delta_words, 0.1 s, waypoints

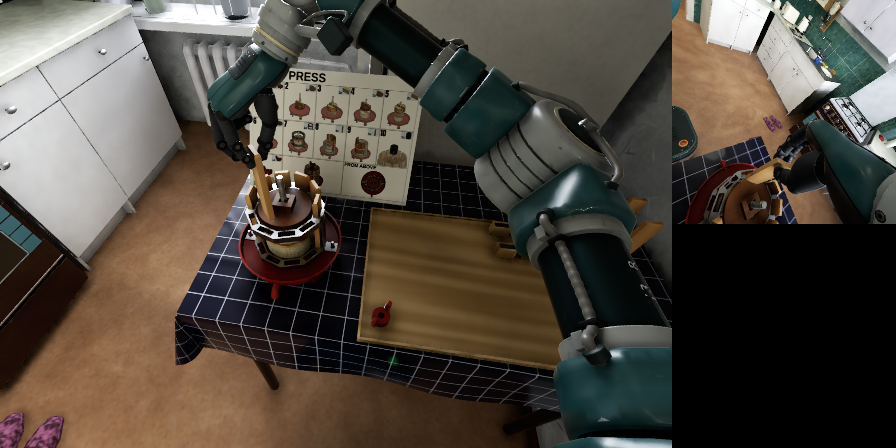R -119 284 373, -2 100 -1, -89 -2 -46, 4, tips 14 36 124, 23 55 126, 6 56 125, -10 43 56, -22 42 51. Base. Camera 599, 0 76 65, 100 0 0

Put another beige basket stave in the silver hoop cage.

R left 34 down 13 away 20 tipaway 0 close 4t505523491i497486494m500490496r500500500l501499501 B500500500
